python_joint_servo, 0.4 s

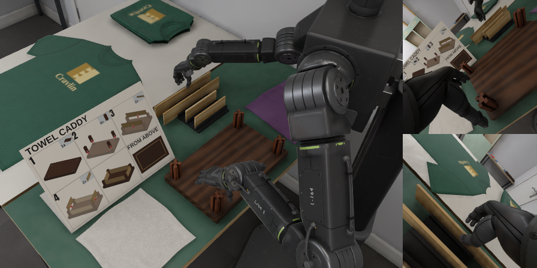R joints 30 14 -27 55 8 -48 31, 610 -216 94, -5 1 -100, 99 -16 -5, 27, tips 12 20 105, 18 59 106, 3 59 105, -11 59 102, -23 61 92. L joints -36 37 -19 128 1 -45 25, 270 185 136, 1 -2 -100, -95 31 -2, 81, tips 13 10 103, 17 -88 105, 3 -89 105, -11 -90 102, -23 -88 86. Torso joints 945. Base. Camera 7 800 1106, 31 -60 -74, -89 -46 0
right.servo_j([0.523, 0.241, -0.478, 0.968, 0.141, -0.840, 0.539])
right.gripper.move(0.027)
right.move_thumb(0.012, 0.020, 0.105)
right.move_index(0.018, 0.059, 0.106)
right.move_middle(0.003, 0.059, 0.105)
right.move_ring(-0.011, 0.059, 0.102)
right.move_little(-0.023, 0.061, 0.092)
left.servo_j([-0.634, 0.648, -0.329, 2.240, 0.019, -0.781, 0.439])
left.gripper.move(0.081)
left.move_thumb(0.013, 0.010, 0.103)
left.move_index(0.017, -0.088, 0.105)
left.move_middle(0.003, -0.089, 0.105)
left.move_ring(-0.011, -0.090, 0.102)
left.move_little(-0.023, -0.088, 0.086)
torso.move(0.945)
base.move(0.000, 0.000, 0.000)

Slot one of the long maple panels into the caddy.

right.servo_j([0.547, 0.210, -0.483, 0.843, 0.131, -0.749, 0.536])
right.gripper.move(0.018)
right.move_thumb(0.012, 0.026, 0.105)
right.move_index(0.018, 0.053, 0.106)
right.move_middle(0.003, 0.054, 0.105)
right.move_ring(-0.011, 0.054, 0.102)
right.move_little(-0.023, 0.056, 0.092)
left.move_thumb(0.013, 0.010, 0.104)
left.move_index(0.018, -0.089, 0.104)
left.move_middle(0.004, -0.090, 0.105)
